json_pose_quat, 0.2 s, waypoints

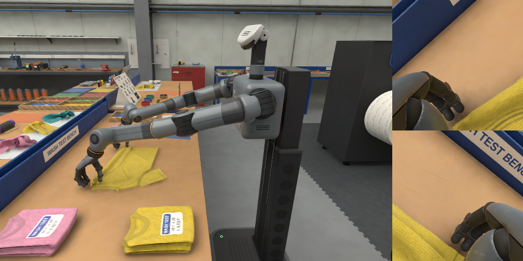R 745 -231 29, -18 1 -98, 98 -8 -18, 42, tips 17 17 124, 26 76 125, 6 76 125, -15 76 121. L 780 144 30, -17 1 -98, -98 8 17, 43, tips 16 -17 123, 26 -77 124, 6 -76 125, -15 -77 121. Base. Camera 375 1086 606, -5 -94 -35, -100 5 1
{"right": {"position": [0.745, -0.231, 0.029], "rotation": [0.066, -0.731, -0.676, 0.060], "gripper": 0.042, "thumb": [0.017, 0.017, 0.124], "index": [0.026, 0.076, 0.125], "middle": [0.006, 0.076, 0.125], "ring": [-0.015, 0.076, 0.121]}, "left": {"position": [0.780, 0.144, 0.030], "rotation": [0.059, 0.676, -0.732, -0.064], "gripper": 0.043, "thumb": [0.016, -0.017, 0.123], "index": [0.026, -0.077, 0.124], "middle": [0.006, -0.076, 0.125], "ring": [-0.015, -0.077, 0.121]}, "base": [0.000, 0.000, 0.000]}

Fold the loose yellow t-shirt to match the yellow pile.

{"right": {"position": [0.741, -0.230, 0.049], "rotation": [0.066, -0.731, -0.677, 0.060], "gripper": 0.045, "thumb": [0.017, 0.016, 0.124], "index": [0.026, 0.078, 0.125], "middle": [0.006, 0.078, 0.125], "ring": [-0.015, 0.078, 0.121]}, "left": {"position": [0.778, 0.145, 0.050], "rotation": [0.060, 0.676, -0.732, -0.063], "gripper": 0.047, "thumb": [0.017, -0.016, 0.123], "index": [0.026, -0.078, 0.124], "middle": [0.006, -0.078, 0.125], "ring": [-0.015, -0.078, 0.121]}}
